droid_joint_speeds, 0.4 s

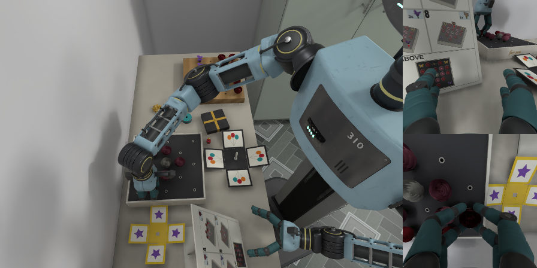R joints 52 30 -58 77 55 -92 -32, 533 -185 849, 0 0 -100, 35 94 0, 10, tips 19 -13 129, 19 13 130, -19 11 129, -19 -11 129. L joints -47 30 -30 117 -146 -14 -125, 275 64 815, 80 -54 -26, -56 -83 0, 112, tips 19 66 131, 19 -66 131, -19 -66 131, -19 66 131. Torso joints 731. Base. Camera 483 142 1642, -20 -49 -85, -92 39 -1

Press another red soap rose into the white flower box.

[-0.02, -0.01, -0.01, -0.05, -0.02, 0.05, -0.02, 1.00, 0.000, 0.000, 0.000, 0.000, 0.000, 0.000, 0.000, 0.000, 0.000, 0.000, 0.000, 0.000, 0.00, 0.00, 0.00, 0.00, 0.00, 0.00, 0.00, 0.00, 0.000, 0.000, 0.000, 0.000, 0.000, 0.000, 0.000, 0.000, 0.000, 0.000, 0.000, 0.000, 0.000, 0.000, 0.000, 0.000]
